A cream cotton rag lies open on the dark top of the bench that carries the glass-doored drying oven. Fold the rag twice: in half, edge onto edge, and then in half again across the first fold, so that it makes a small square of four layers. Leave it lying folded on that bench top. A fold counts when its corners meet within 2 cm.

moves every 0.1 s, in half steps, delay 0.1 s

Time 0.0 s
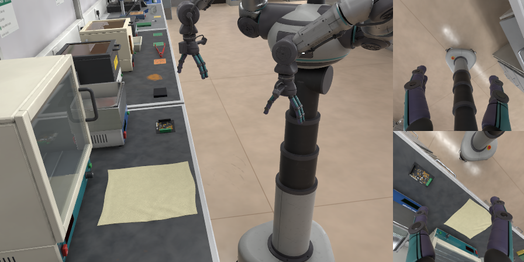C528 R491582499500600500579500438083t500450596i508549597m492549597e533504508 L551599454500600500421500562083t500550596i508451597m492451597e593525435

hold
R500504500 L500504500
R500514500e500514500 L500514500e500514500
R500528500e502530500 L500528500e502530500
R500540500e502540500 L502540500e500540500
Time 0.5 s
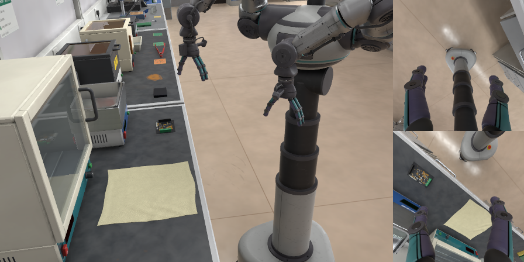C528 R491585499500600500579500438083t500450596i508549597m492549597e532505508 L550602453500600500421500562083t500550596i508451597m492451597e592527435

R500548500e496544498 L502548500e496546500
R500548500e496544498 L500548502e496546500
R500546500e498542500 L498546502e498544500
R502542502e500542500 L500542500e500542500
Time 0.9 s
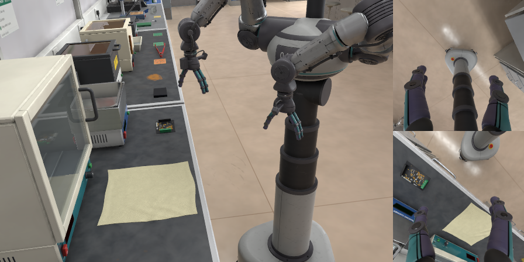C528 R491595499500600500579500438083t500450596i508549597m492549597e532514508 L551612454500600500421500562083t500550596i508451597m492451597e592536434

R502540502e500540500 L500540500e502540500
R500538500e500540500 L500538500e500540500
R500538500e500540500 L500538500e502540500
R500538500e502540500 L500538500e502540500
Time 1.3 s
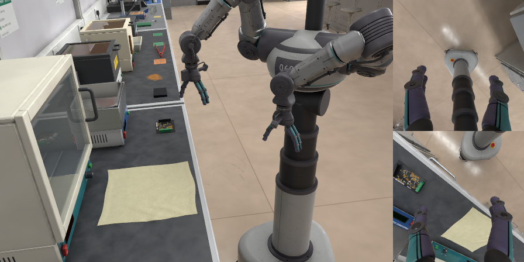C528 R491604499500600500579500438083t500450596i508549597m492549597e532523508 L551621454500600500421500562083t500550596i508451597m492451597e592545434

R500540500e500540500 L502540500e500540500
R500540500e500540500 L500540500e500540500
R500536500e502540502 L500536500e502538500
R500526500e508536505 L500526500e506534501
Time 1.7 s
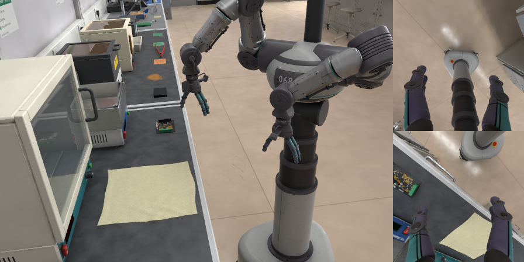C528 R491613499500600500579500438083t500450596i508549597m492549597e532532508 L551630454500600500421500562083t500550596i508451597m492451597e592554434

R502512500e506520503
Re502504500
hold
hold
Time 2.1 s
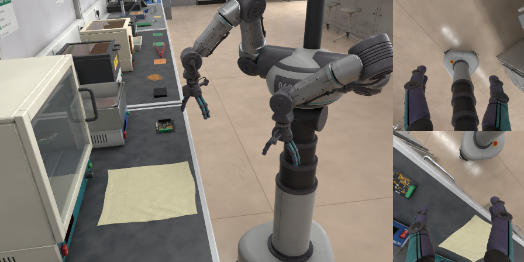C528 R491615499500600500579500438083t500450596i508549597m492549597e533536508 L551632453500600500421500562083t500550596i508451597m492451597e593558435

hold
R489504489498492500500 L502502502
R474510475494484499500
R460516458490476499500 L500500500
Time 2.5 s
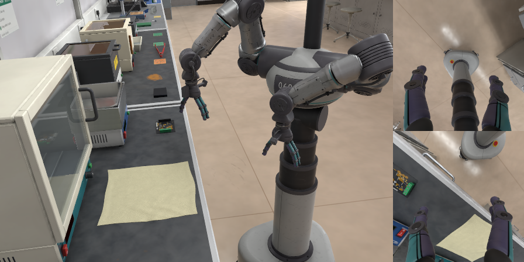C528 R489616497500600499581499442083t500450596i508549597m492549597e532537508 L551632454500600500421500562083t500550596i508451597m492451597e593558435

R449518445488468501500e451530483
R442522438486462503500e450540475
R440524434486460503500e448548475 L500500500
R438524433485460505500e448554475
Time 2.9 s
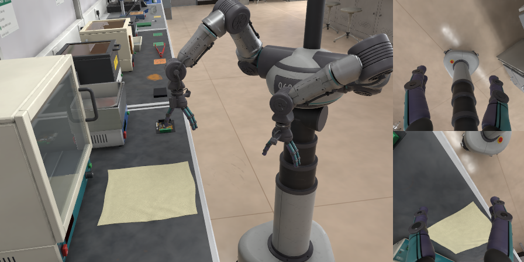C528 R478620485501599490593495464083t500450596i508549597m492549597e521543505 L551632454500600500421500562083t500550596i508451597m492451597e593558435

R438522433485460505500e447558483
R442522436485462507500
R448520442485466507500
R460514458489476505500e469552489
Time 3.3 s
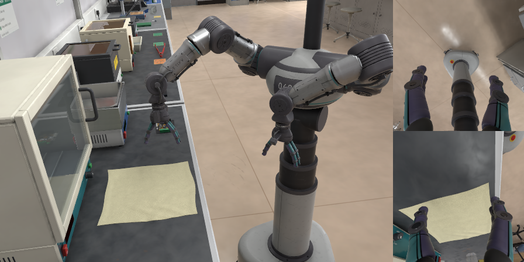C528 R465625470502598480600496493083t500450596i508549597m492549597e510555501 L551632454500600500421500562083t500550596i508451597m492451597e593559435

R475508473494484503500
R489502485
R496500496498498502500
hold
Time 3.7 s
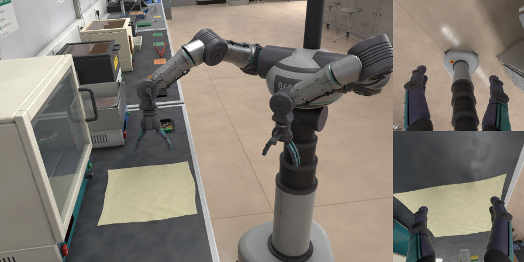C528 R460627465503597476600498503083t500450596i508549597m492549597e505564499 L551632454500600500421500562083t500550596i508451597m492451597e593559435

hold
R491516493496500500500
R482532484494500499500
R478542480492500499500
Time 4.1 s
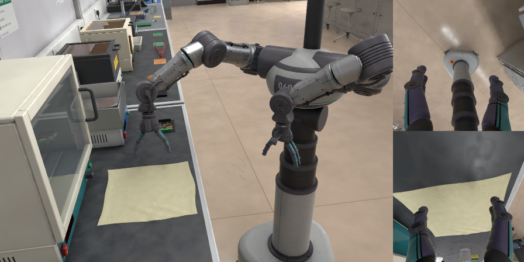C528 R459629464503597474600498503083t500450596i508549597m492549597e504565499 L551632454500600500421500562083t500550596i508451597m492451597e593559435

R478544480492498499500
R483538486494500499500
R493528493496500500500
R498522498
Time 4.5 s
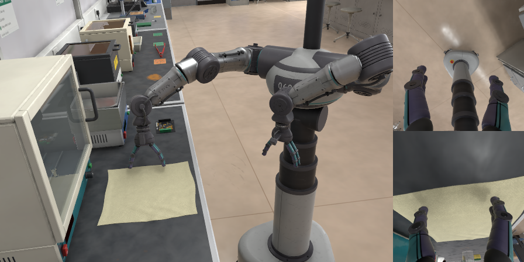C528 R455638460504595470600498504083t500450596i508549597m492549597e499578500 L551632454500600500421500562083t500550596i508451597m492451597e593559435

R500518500
R500510500
R500506500
hold
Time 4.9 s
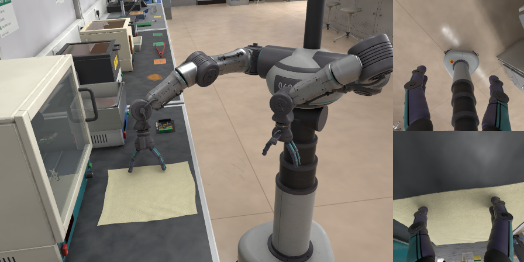C528 R455640460503595469600498504083t500450596i508550597m492549597e498580500 L551632454500600500421500562083t500550596i508451597m492451597e593559435

hold
R500504516
R501502534
R499502552i500499501
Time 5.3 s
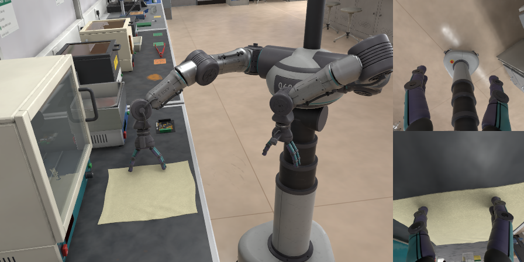C528 R455640462503595469600498504083t500450596i508550596m492549597e498579500 L551632454500600500421500562083t500550596i508451597m492451597e593559435

R497502564
R499502572i500498501
R500502574
R501502572
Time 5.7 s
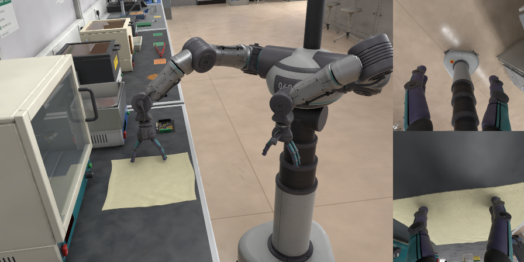C528 R454640476503595469600498504083t500450596i508550597m492549597e497570504 L551632454500600500421500562083t500550596i508451597m492451597e593559435

R501502568e486472539
R500502554
R500500536t500502500i500497500m500498500
R500484520t500505500i500494500m500495500
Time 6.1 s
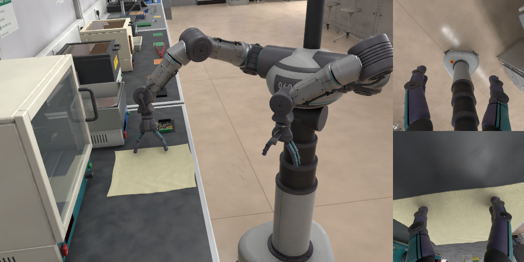C528 R454640488504595469600498504083t500450596i508549597m492549597e495564512 L551632454500600500421500562083t500550596i508451597m492451597e593558435

R498464504500502500500t500509500i500491500m500492500
R490448479494510499500t500510500i500491500m500491500
R478446456488518499500t500510500i500490500m500490500
R468458436482524496500t500508500i500490500m500489500
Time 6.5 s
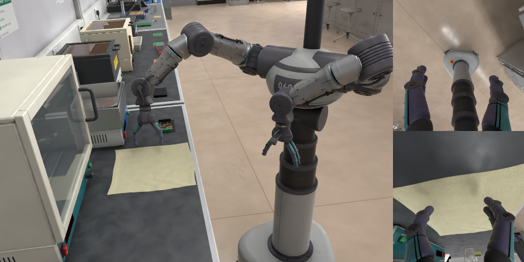C528 R453632486502594466600497499068t500460596i508539597m492539597e496561513 L551632454500600500421500562083t500550596i508451597m492451597e593559435

R463474430481526494500t500506500i500489500m500489500
R470484441484522494500t500505500i500489500m500489500
R480490460488514497500t500506500i500496500m500496500
R492494481t500507500i500496500m500496500
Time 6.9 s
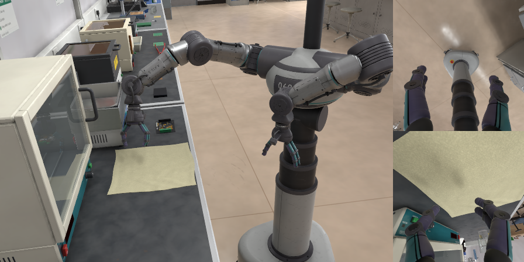C528 R445626472499589454598492482046t500469596i508526597m492526597e495568509 L551632454500600500421500562083t500550596i508451597m492451597e593558435

R498498496498502500500t500508500i500497500m500497500
R500500500t500499500i500496499m500496499
Rt500500499i500499500m500499500
Rt500503500i500499500m500499500
R500502500t500505500i500497500m500497500
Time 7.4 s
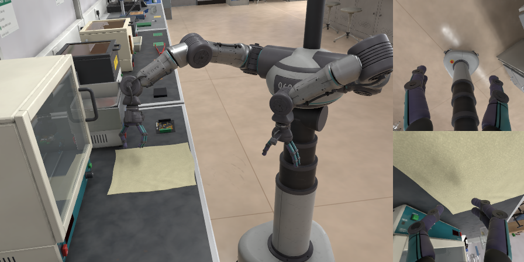C528 R445626471498589454598492481039t500472596i508523597m492523597e495568509 L551632454500600500421500562083t500550596i508451597m492451597e593558435

R499514492t500502500i500499500m500499500
R500528482498500500500t500501500
R499540474i500501500m500501500
R499544472498500500500
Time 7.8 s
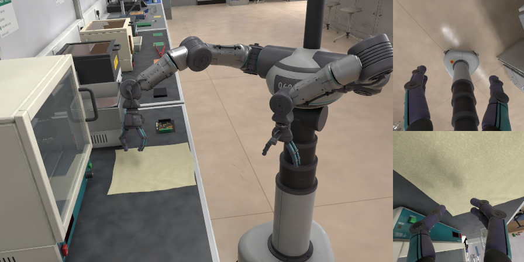C528 R445631469499588453598492481034t500476596i508522597m492522597e494574508 L551632454500600500421500562083t500550596i508451597m492451597e593558435

R500538480
R501528490
R500524496
R500520500
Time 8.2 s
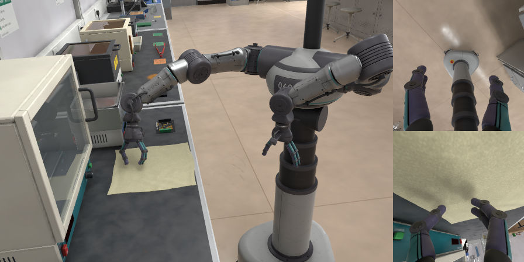C528 R445638465499588452598491481035t500477596i508522597m492523597e493580507 L551632454500600500421500562083t500550596i508451597m492451597e593558435

R500512502
hold
R500506502500500500500
hold
Rt500499500
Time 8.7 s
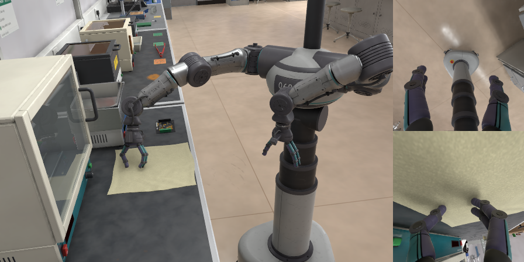C528 R444640465498588452598492481034t500477596i508523597m492523597e493582507 L551632454500600500421500562083t500550596i508451597m492451597e593558435

hold
R502504500
Rt500501500i500498500m500498500
Rt500504500i500495500m500495500
hold
Rt500504500m500495500
Rt500504500i500495500m500495500
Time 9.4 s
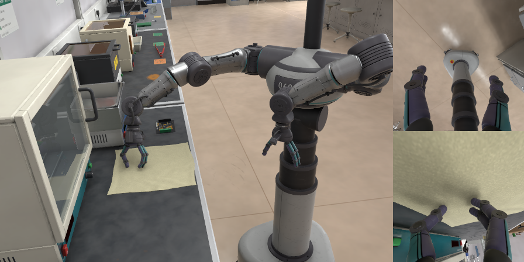C528 R445640465498588452598492481030t500479596i508522597m492519597e493582507 L551632454500600500421500562083t500550596i508451597m492451597e593558435

Rt500504500m500495500
Rt500504500m500495500
Rt500504500m500495500
Rt500504500i500495500m500495500
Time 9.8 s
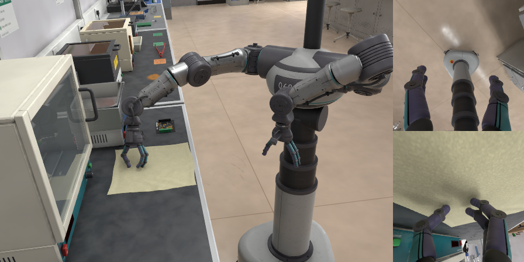C528 R445640465498588452598492481023t500483596i508521597m492514597e493582507 L551632454500600500421500562083t500550596i508451597m492451597e593558435

Rt500504500m500495500
Rt500504500i500500501m500494500
Rt500504500i500500501m500494500
Rt500504500i500499500m500494500
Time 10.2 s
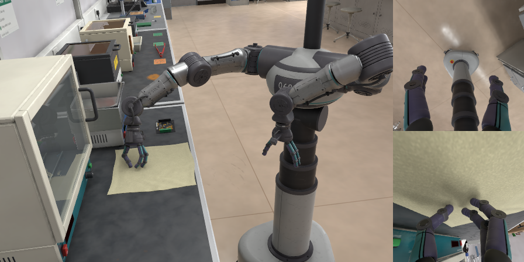C528 R445640465498588452598491481015t500488596i508521597m492508597e493582507 L551632454500600500421500562083t500550596i508451597m492451597e593558435

Rt500504500i500499500m500494499
Rt500504500m500494499
Rt500504500i500500501m500495499
Rt500504500m500496500
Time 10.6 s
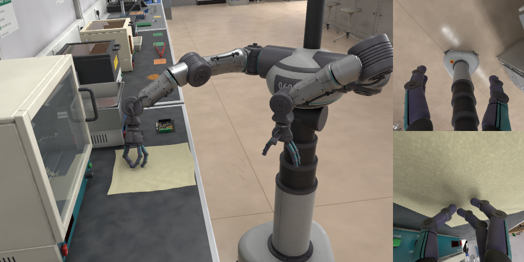C528 R445640465498588452598492481007t500493596i508522596m492501597e493582507 L551632454500600500421500562083t500550596i508451597m492451597e593558435

Rt500505500
Rt500505500
Rt500506500
Rt500506499
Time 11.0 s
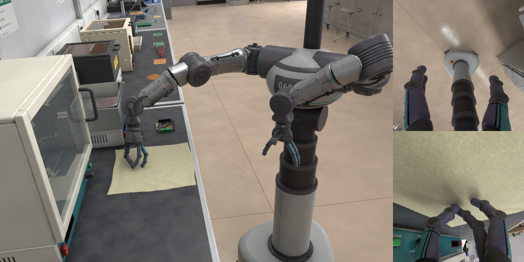C528 R445640465498588452598492481003t500497597i508522597m492500598e493582507 L551632454500600500421500562083t500550596i508451597m492451597e593558435

Rt500507496i500495499m500493496
Rt500512493i500489498m500488494
Rt500515489i500486496m500485491
R498502502t500513491i500487497m500486492
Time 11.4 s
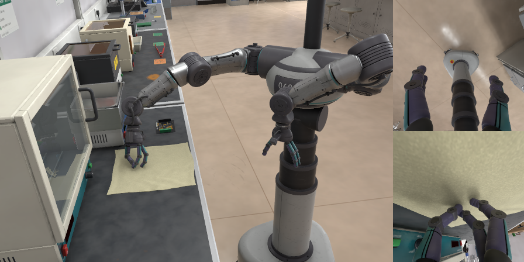C528 R445640465498588452598492481000t500504594i508516595m492497596e493582507 L551632454500600500421500562083t500550596i508451597m492451597e593559435

hold
Rt500506497i500496500
Rm500493496
Rt500506496
R500498500t500506496i500496499
R502484500506498501500t500497500i500500501m500502500
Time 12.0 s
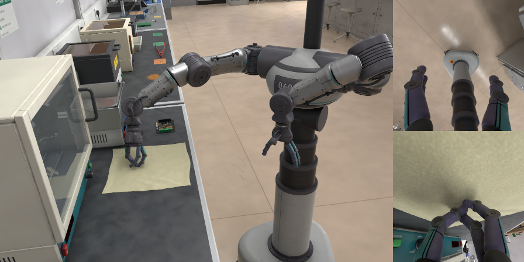C528 R444640465498588452598492481000t500507592i508511595m492493594e493582507 L551632454500600500421500562083t500550596i508451597m492451597e593558435

R504468500512496501500t500480504i500508501m500519503
R518466500518492504500t500471504i500514502m500530503
R534474503526488505500
R548486507530486503500t500481502m500521501e535454471
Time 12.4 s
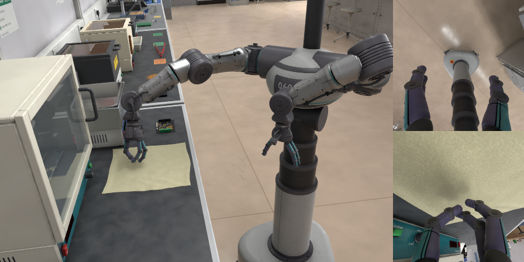C528 R446635465499591459599494484005t500494594i508517596m492504596e495578505 L551632454500600500421500562083t500550596i508451597m492451597e593558435

R557498508532486503500t500490500e541458468
R561504508532486503500
R559506510532484501500i500501500
R554508507528486501500
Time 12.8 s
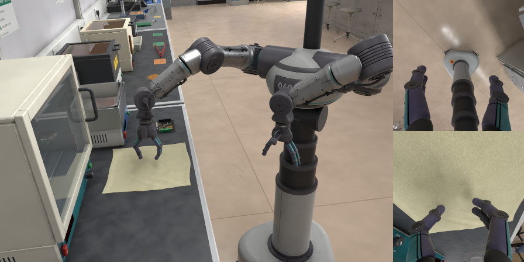C528 R458634467499598481600500494039t500474596i508525597m492524597e504569497 L551632454500600500421500562083t500550596i508451597m492451597e593559435

R544510506524488500500
R530514505516492500500
R516520502
R506522501
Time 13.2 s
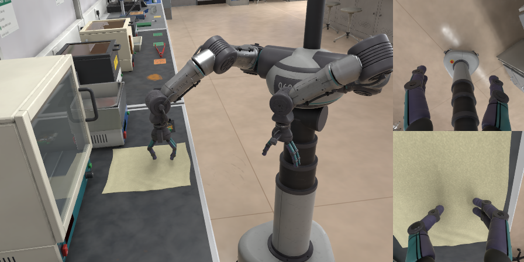C528 R467636469500600499600500503040t500474596i508525597m492525597e511568492 L551632454500600500421500562083t500550596i508451597m492451597e593559435

R504520500
R512512505502498500500
R523504508
R533504511
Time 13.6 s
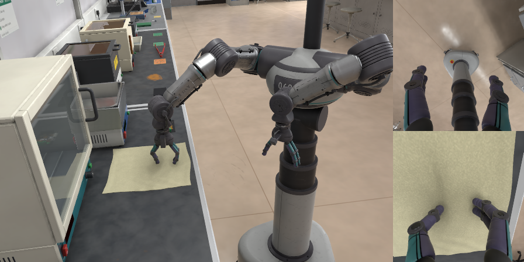C528 R469640469500600500600500503039t500474596i508524596m492524596e512569491 L551632454500600500421500562083t500550596i508451597m492451597e593559435

R537504512500498500500m500502501
R533504511i500503501
R527500509t500501500m500503501
R516484506i500504501m500504501
